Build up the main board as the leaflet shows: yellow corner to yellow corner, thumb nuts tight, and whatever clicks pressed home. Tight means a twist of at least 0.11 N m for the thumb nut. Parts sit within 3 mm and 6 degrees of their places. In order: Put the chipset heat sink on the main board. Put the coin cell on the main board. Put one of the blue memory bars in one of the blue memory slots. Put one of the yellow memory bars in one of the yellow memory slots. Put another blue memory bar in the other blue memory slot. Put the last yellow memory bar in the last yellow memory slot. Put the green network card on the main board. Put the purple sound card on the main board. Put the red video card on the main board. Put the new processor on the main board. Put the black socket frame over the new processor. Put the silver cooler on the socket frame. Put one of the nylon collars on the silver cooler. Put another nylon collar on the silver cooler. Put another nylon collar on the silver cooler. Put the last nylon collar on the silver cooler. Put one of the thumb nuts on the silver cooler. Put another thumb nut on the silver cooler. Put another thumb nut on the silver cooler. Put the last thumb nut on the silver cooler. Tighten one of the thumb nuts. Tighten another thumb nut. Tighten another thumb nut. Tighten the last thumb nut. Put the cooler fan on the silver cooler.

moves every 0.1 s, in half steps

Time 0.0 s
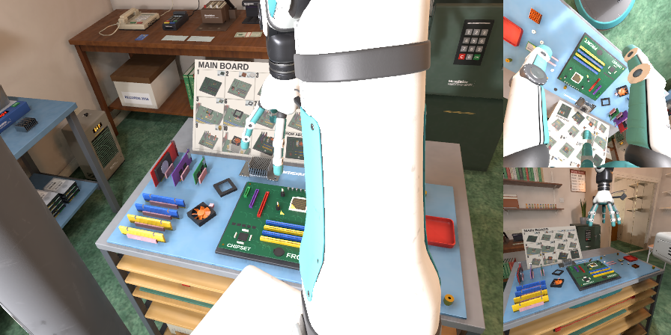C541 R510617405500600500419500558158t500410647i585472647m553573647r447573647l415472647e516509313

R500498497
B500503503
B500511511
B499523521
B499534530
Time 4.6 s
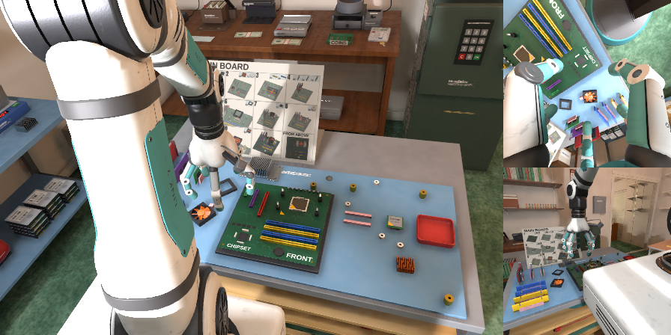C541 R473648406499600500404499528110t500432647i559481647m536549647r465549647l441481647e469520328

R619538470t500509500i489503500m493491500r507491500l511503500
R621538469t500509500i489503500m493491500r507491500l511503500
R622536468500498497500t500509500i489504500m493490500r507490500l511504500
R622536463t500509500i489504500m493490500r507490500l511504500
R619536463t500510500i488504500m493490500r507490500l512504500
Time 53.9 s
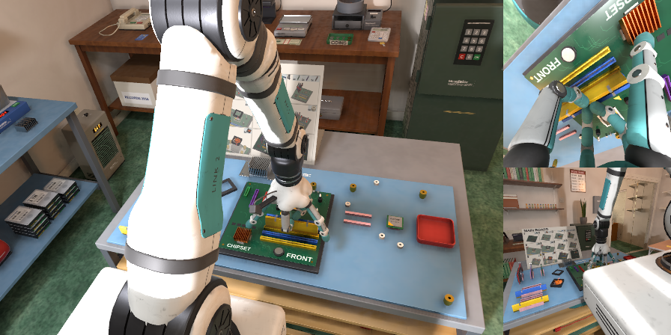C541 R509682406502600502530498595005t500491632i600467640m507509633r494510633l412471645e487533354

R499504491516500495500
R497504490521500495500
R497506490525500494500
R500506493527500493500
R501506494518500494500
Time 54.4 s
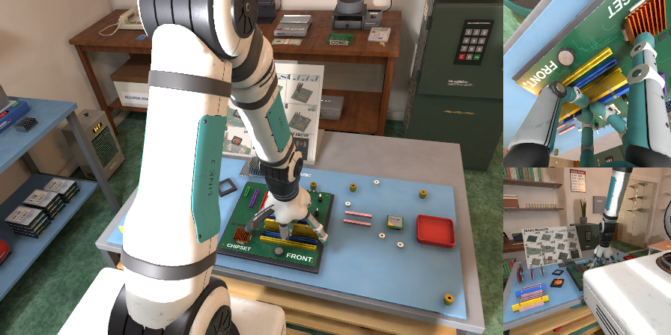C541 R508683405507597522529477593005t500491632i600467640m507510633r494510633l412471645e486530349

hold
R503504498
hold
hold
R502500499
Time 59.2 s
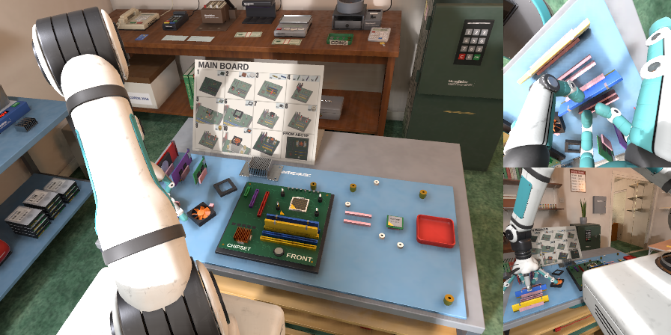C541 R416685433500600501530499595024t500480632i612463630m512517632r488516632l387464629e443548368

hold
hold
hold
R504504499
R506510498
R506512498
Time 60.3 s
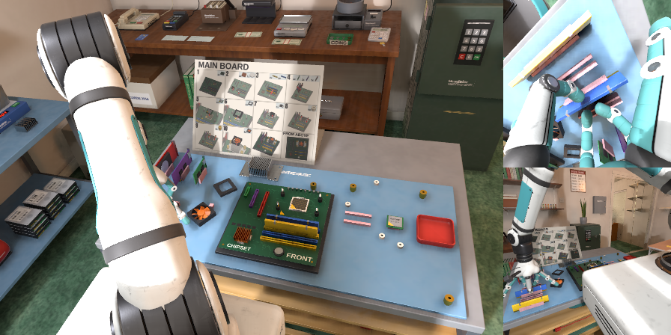C541 R417689433500600501530499595024t500480632i612463630m512517632r488516632l387464629e442550370

Rt500502500m499499500r501499500
Rt500505500m497496500r503497500
hold
Rt500504500m497496500r502497500
Rt500501500m499499500r500499500
Rt500503498i497501503m498497498r502497498l502500502
Rt500502500i501500499m499498500r501498500l500499500
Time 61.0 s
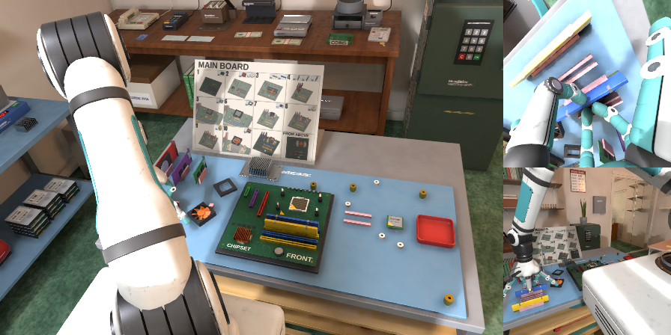C541 R417689433500600501530499595014t500485632i612463630m509512632r491512632l387464629e442550370

Rt500504501i501500499m497496501r502497501
Rt500503501m498497501r502497501l499500499
Rt500504501m497496501r503497501
Rt500505500m497496500r503496500
Rt500500499m499500499r503496500
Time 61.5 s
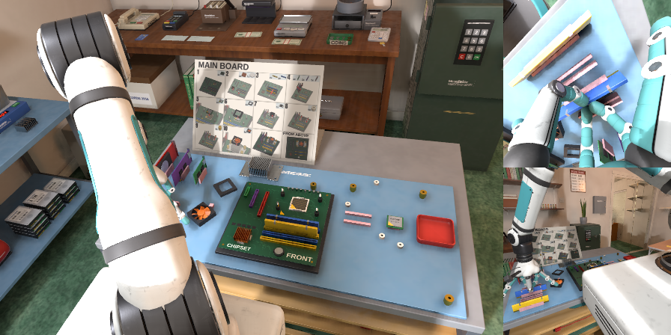C541 R417689433500600501530499595005t500490633i613463629m507509634r493509634l389464631e442550370

R502500496t500502498i500500501m498498497r502498498
Rt500505495i497501503m496495495r503496495l501500501
Rt500508494i494502505m494493494r504494494l504501504
Rt500509494i494502505m494493494r505494494l507502506
Ri494502505l507502506
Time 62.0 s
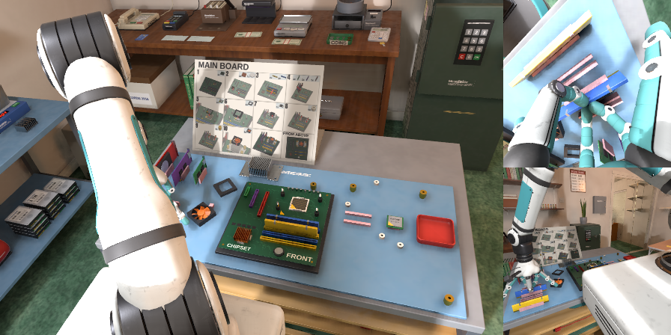C541 R417689433500600501530499595005t500490633i608465633m507509633r493509633l392465634e442550370

Ri494502505l506502505
Ri494502505m494492493r505493493l505502504
Ri494502504
Ri494502504l503501502
R500496497i494502504
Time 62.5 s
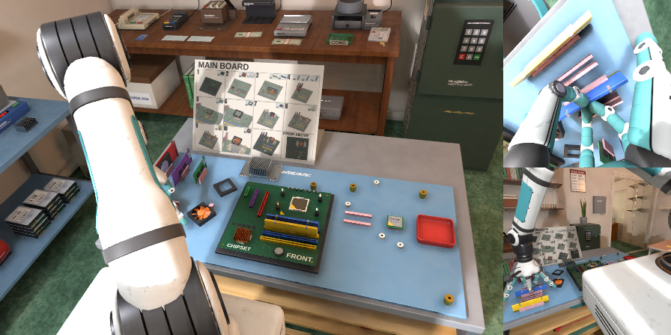C541 R417689433500600501530499595005t500491633i600467639m507509633r494509634l399467639e442550370

R502484499i493502504
R506466498500498500500i494502504l502500501
R527446490
R551436482500500500500i496501502l503501502
R584450469i499501500r505493494
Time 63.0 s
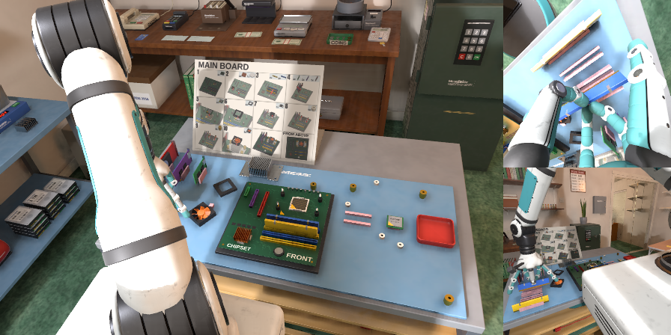C541 R422679431500600501529499596005t500491633i592470644m506509633r494509634l402468641e447542365

R607472460
R617486454i499501500
R619492453
R621494452
R622494453
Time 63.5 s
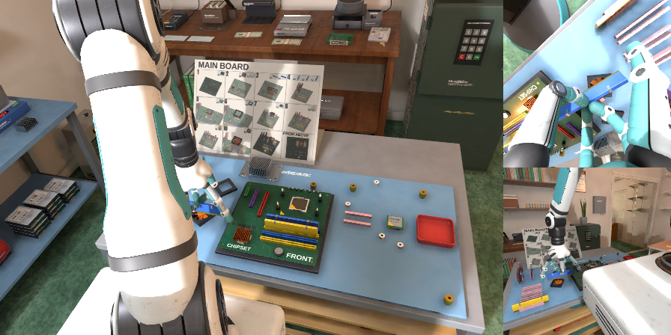C541 R453675419499600501529500596005t500491633i590471645m506509633r494509634l404469642e462533356

R622494453
R622492453
R623490455
R623490458
R619494460
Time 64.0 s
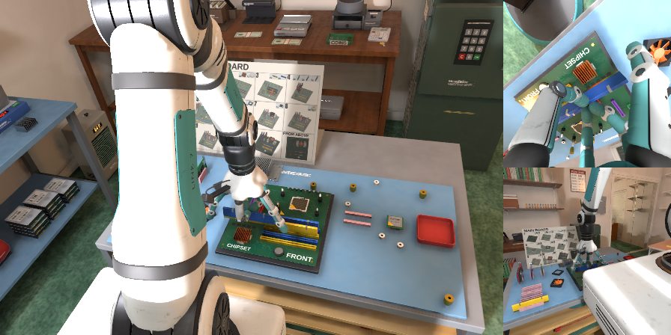C541 R486673407499600501529500596005t500491633i590471645m506509633r494509634l404469642e476528348

R611500462
R589514470
R565528477
R537532486
R514528492
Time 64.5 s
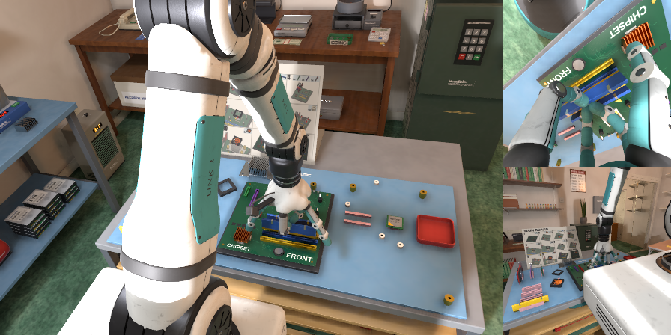C541 R507678400499600500529500596005t500491633i590471645m506509633r494509634l404469642e486530349

R503516498
hold
Rt500508493i499500501m495491492r504494494
hold
hold
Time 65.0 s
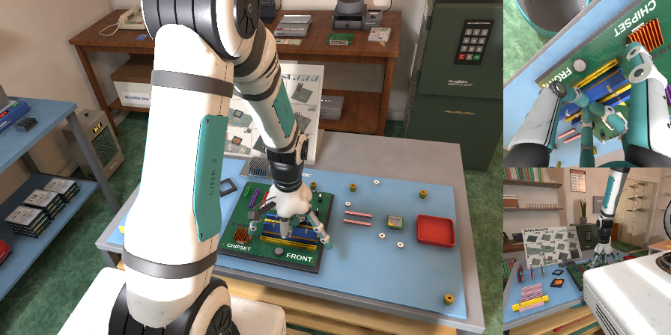C541 R508680400500600500529500596005t500491633i590471645m506509633r494509634l404469642e487531350

R498498504500502497500
R496498508
hold
R501500502
R502502499
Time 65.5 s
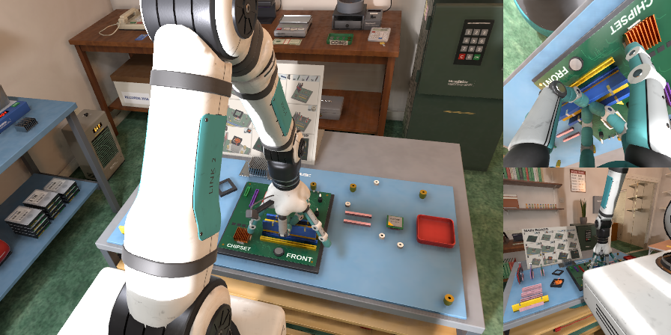C541 R507681402501600500530499595005t500491633i589471646m506509633r494509634l404469642e486531351

R500504497
R501504494504500499500
R500502493509500496500
R500502493515500494500
R497504492521500495500
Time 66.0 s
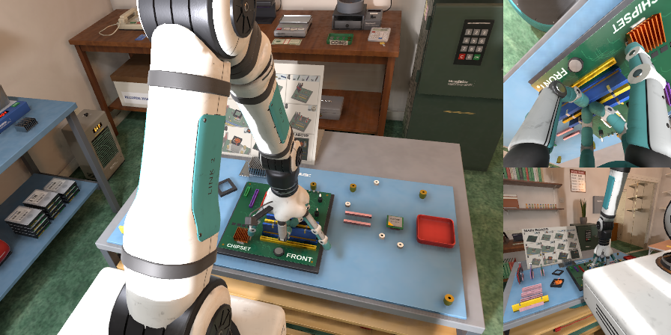C541 R507682401504600509530490595005t500491633i589471646m506509633r494509634l404469642e486531350

R498504494525500494500
R496504495527500493500
R499502496520500493500
R502504496
hold
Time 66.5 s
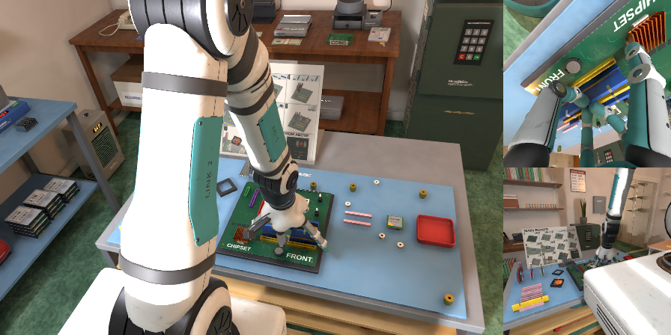C541 R507682401508597524529474592005t500491632i589471646m506509633r493509634l404469642e485529347

hold
hold
R502506496502502499500
hold
R502508496503500498500t500507495m495490491r504493495
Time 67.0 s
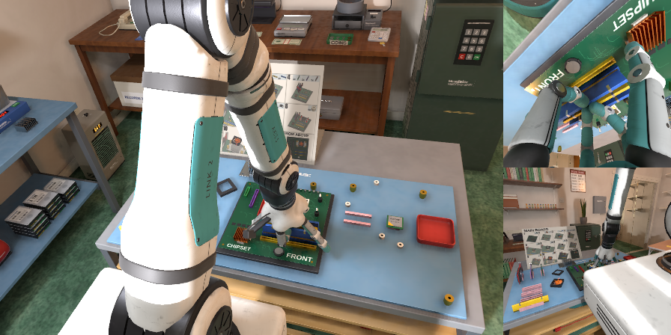C541 R507682401508597525529474592005t500491632i589470645m506509633r493509634l404469642e485529347

hold
R502510496
hold
hold
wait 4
R502502496
